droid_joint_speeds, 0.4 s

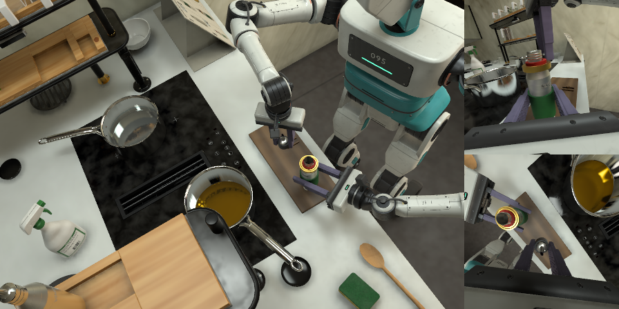R joints 113 24 -96 89 -69 94 -142, 463 -89 158, -1 0 -100, 45 -89 0, 35. L joints 63 50 -83 102 -23 28 -92, 477 -6 82, 16 -97 -17, -99 -16 0, 55. Torso joints 355. Base. Camera 885 374 1281, -23 -43 -87, -68 71 -17

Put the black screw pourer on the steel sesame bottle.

[0.11, -0.57, 0.18, -0.66, 0.09, 0.25, -0.37, 1.00, 0.00, 0.00, 0.00, 0.00, 0.00, 0.00, 0.00, 0.65, 0.000, 0.000, 0.000, 0.000]
